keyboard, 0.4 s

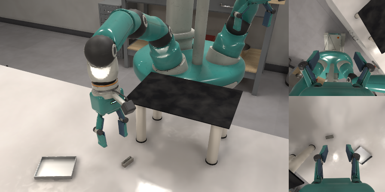R -86 496 592, 7 99 -11, -76 -2 -65, 54. L 332 305 882, 0 100 0, -94 0 -33, 96. Camera 604, 0 53 85, 100 1 0

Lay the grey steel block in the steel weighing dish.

R> d21 f33 w1 i3 q7 j2
